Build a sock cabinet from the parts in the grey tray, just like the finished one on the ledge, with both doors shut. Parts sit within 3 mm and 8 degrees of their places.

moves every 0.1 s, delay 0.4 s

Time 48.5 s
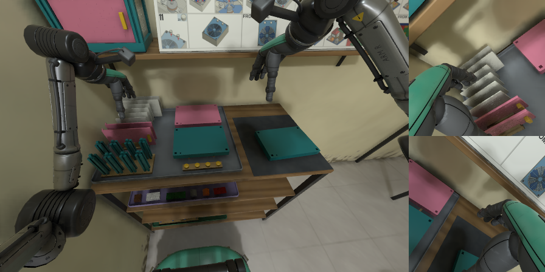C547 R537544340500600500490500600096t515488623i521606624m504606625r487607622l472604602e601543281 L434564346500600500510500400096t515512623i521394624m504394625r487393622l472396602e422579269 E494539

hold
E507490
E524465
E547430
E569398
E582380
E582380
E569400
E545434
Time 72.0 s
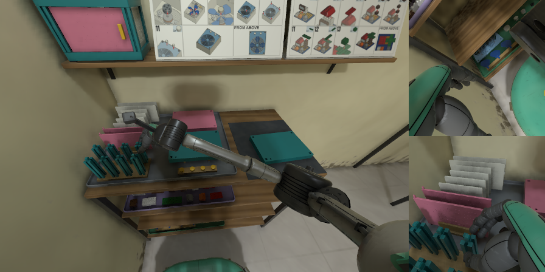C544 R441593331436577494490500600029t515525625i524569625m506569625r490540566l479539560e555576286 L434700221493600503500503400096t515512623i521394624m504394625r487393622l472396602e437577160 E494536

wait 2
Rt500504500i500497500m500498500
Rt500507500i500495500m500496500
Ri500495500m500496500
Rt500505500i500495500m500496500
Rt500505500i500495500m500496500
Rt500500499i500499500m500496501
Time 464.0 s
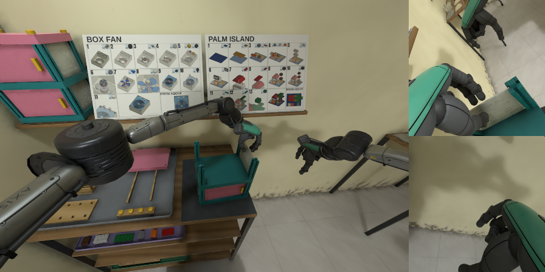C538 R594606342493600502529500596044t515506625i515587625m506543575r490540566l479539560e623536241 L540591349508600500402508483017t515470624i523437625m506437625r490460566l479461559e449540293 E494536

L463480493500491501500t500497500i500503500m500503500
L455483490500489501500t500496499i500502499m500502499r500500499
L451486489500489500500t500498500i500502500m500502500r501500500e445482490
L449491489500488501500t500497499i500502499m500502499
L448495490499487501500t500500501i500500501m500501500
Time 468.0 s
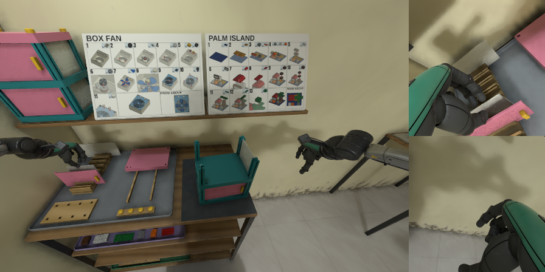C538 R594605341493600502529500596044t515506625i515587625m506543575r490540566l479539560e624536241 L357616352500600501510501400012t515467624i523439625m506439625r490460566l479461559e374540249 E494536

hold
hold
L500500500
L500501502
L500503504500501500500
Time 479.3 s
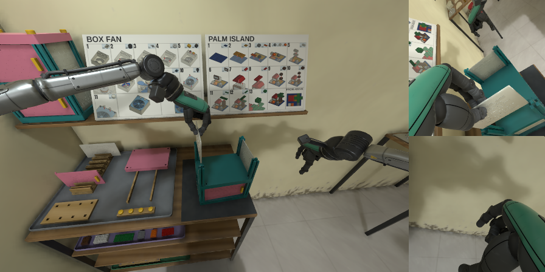C538 R594606342493600502529500596044t515506625i515587625m506543575r490540566l479539560e624536241 L492565341503600503401504484000t515461624i524447626m506446624r489457556l478458551e404522283 E494536

L500505500
L500504499
L500504500
L500504500
L500504500
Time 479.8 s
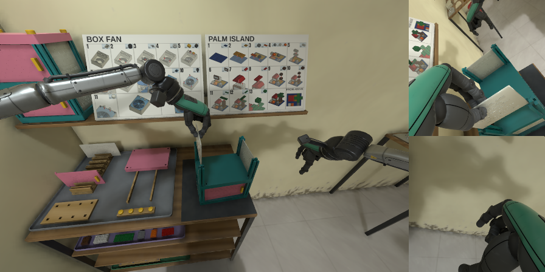C538 R594606342493600502529500596044t515506625i515587625m506543575r490540566l479539560e624536241 L492568341503600503401504484000t515461624i524447626m506446624r489457556l478458551e404523283 E494536

L500504500
L500504500
L500503499
hold
hold
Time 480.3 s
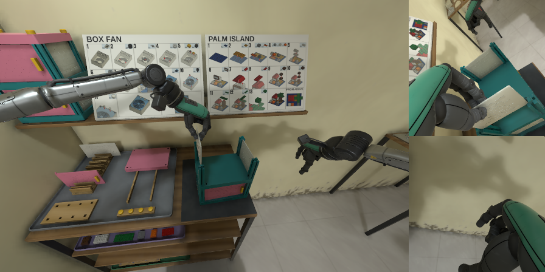C538 R594606342493600502529500596044t515506625i515587625m506543575r490540566l479539560e624536241 L492570341503600503401504484000t515461624i524447626m506446624r489457556l478458551e404525283 E494536

L500500500
hold
L500501500
L500502500500500501500
L499503500
L499504500
L499505500
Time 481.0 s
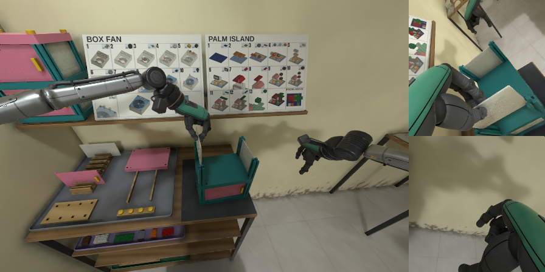C538 R594606342493600502529500596044t515506625i515587625m506543575r490540566l479539560e624536241 L492571341503600503401503484000t515461624i524447626m506446624r489457556l478458551e404525283 E494536

L500506500
L500506500
L500505499
L500505499
L500505499
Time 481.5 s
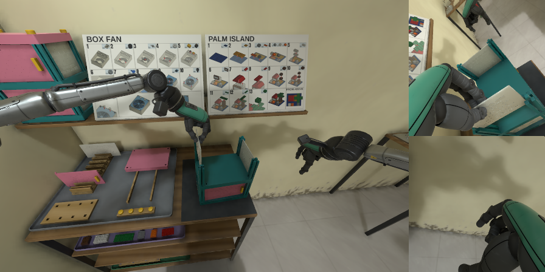C538 R594606342493600502529500596044t515506625i515587625m506543575r490540566l479539560e624536241 L492574341502600503401503484000t515461624i524447626m506446624r489457556l478458551e404526283 E494536

L500505500
L500505500
L500506500
L500506499
L500505500
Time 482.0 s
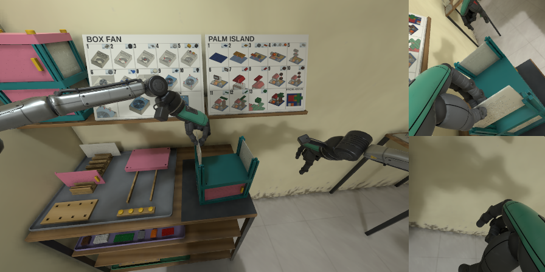C538 R594606342493600502529500596044t515506625i515587625m506543575r490540566l479539560e624536241 L492577341502600503401503484000t515461624i524447626m506446624r489457556l478458551e403527283 E494536

L500505500
L500505500
L500505500m500505499
L500505500
L500506499
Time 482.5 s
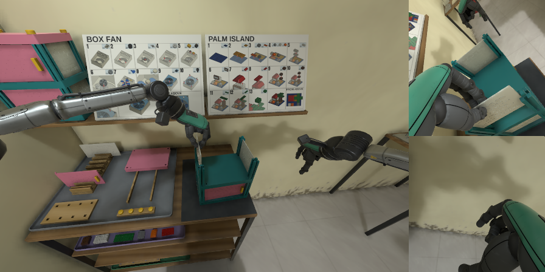C538 R594606342493600502529500596044t515506625i515587625m506543575r490540566l479539560e624536241 L492580341502600503401503484000t515461624i524447626m506446624r489457556l478458551e403529284 E494536

L500506499e500500500
L499506500
L499505500
L500506500
L500505500
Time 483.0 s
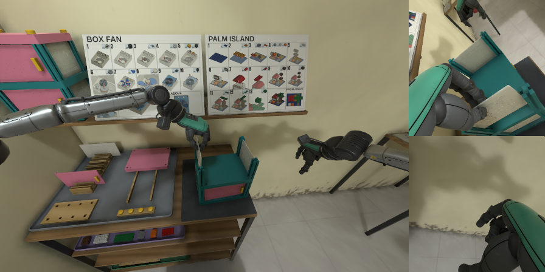C538 R594606342493600502529500596044t515506625i515587625m506543575r490540566l479539560e624536241 L492583341502600503401503484000t515461625i524447626m507446626r489457556l478458551e403530284 E494536

L500505500
L500505499
L500506499
L499506500
L499505500
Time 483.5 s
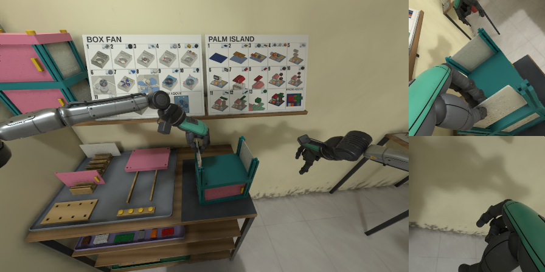C538 R594606342493600502529500596044t515506625i515587625m506543575r490540566l479539560e624536241 L492586341502600503401503484000t515461625i524447626m507446626r489457556l478458551e404531284 E494536

L500505500
L500505500m499505497
L500505500
L500505499
L500505499
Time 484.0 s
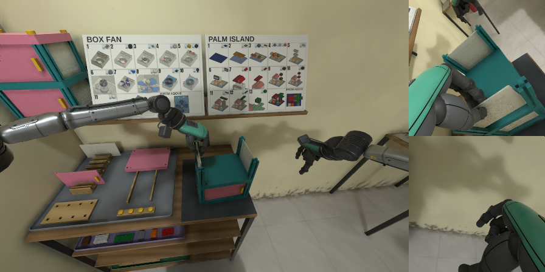C538 R594606342493600502529500596044t515506625i515587625m506543575r490540566l479539560e624536241 L492589341502600503401503484000t515461625i524447626m507446626r489457556l478458551e403533284 E494536

L500506500
L500506500
L500506500
L499504499
L500499500
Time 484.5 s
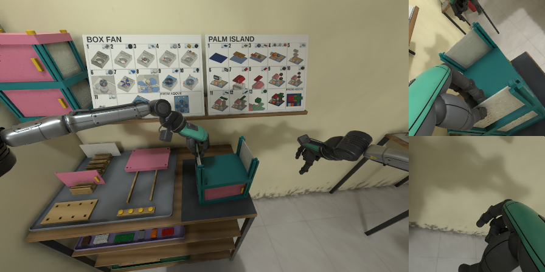C538 R594606342493600502529500596044t515506625i515587625m506543575r490540566l479539560e624536241 L492592341502600503401503484000t515461625i524447626m506446625r489457556l478458551e404534284 E494536

L500499500
hold
hold
hold
hold
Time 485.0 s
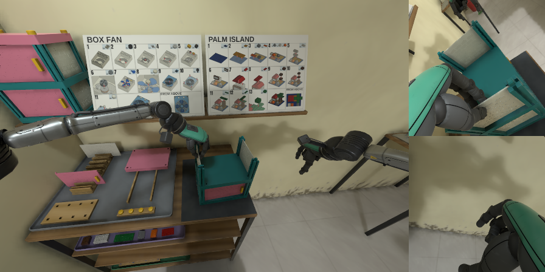C538 R594606342493600502529500596044t515506625i515587625m506543575r490540566l479539560e624536241 L492592341502600503401503484000t515461625i524447626m506446625r489457556l478458551e404535284 E494536

L499500500t501493498i499504499m500503499
Lt500499500i500501500m500501500
Lt500501500i500499500m500499500
Lt500501500i500498500m500498500
Lt500502500i500498500m500497500
Lt500502500i500497500m500497500
Lt500507500i500492500m500492500r500501502l500501501
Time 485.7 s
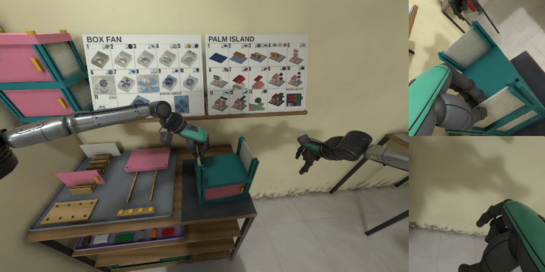C538 R594606342493600502529500596044t515506625i515587625m506543575r490540566l479539560e624536241 L491592341502600503401503484001t515462625i524446626m506446625r489457556l478458551e404535284 E494536

Li499492499m500494500r500500504l501502505
Lr500501505l500501504
Li500498499r500501503l501502504
Lr501503504l501501504
Ll501500504
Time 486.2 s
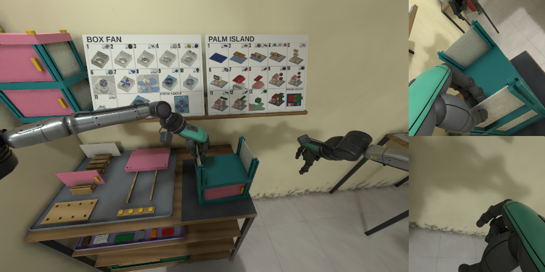C538 R594606342493600502529500596044t515506625i515587625m506543575r490540566l479539560e624536241 L491593341502600503401503484015t515468625i524438626m506438625r490458558l478460552e404535284 E494536

Lr500501503
Lr500500502
Ll500500501
Lr500499501
hold
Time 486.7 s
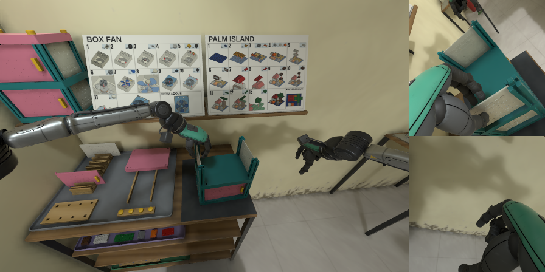C538 R594606342493600502529500596044t515506625i515587625m506543575r490540566l479539560e624536241 L491593341502600503401503484018t515470625i524436625m506437625r490461564l479461558e404535284 E494536

L500498499
L500496500
L500491500
L500485500
L498480500
L494480499499498499500
L487482497499494499500
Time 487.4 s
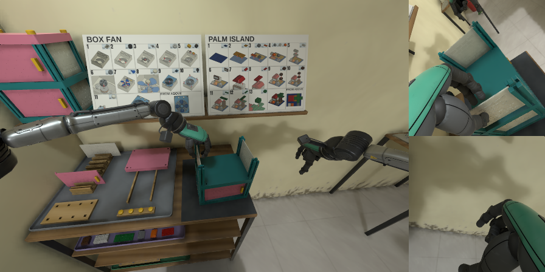C538 R594606342493600502529500596044t515506625i515587625m506543575r490540566l479539560e624536241 L491591341502600503401503484018t515470625i524436625m506437625r490459566l479461560e404534284 E494536

L477486496500489499500
L468489495500485499500e473488479
L463491494499483499500e470488474
L461494494499482498500t500497499i500499500e471491472
L459500495499482499500t500493498i499501500m500502499r500500499l500500499
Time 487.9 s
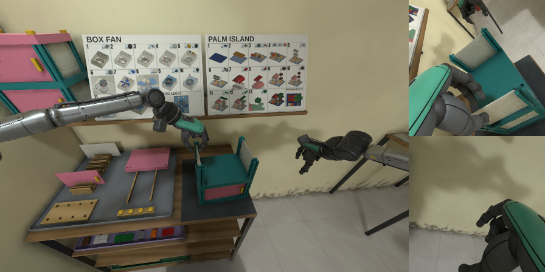C538 R594606342493600502529500596044t515506625i515587625m506543575r490540566l479539560e623536241 L485581340503600503404504473018t515470625i524436625m506437625r490459566l479461560e398530280 E494536

L456505496500482499500t500499500i500500501m500501500r500500501l500501500
L454512496500483499500t500499500i500499500r500500501
L452515497500483499500t500496499i500502499m500502499r500500499l500500499
L451516497500483500500t500501500i500502500m501500500r500501500l500499500
L451516497501483500500r500501500
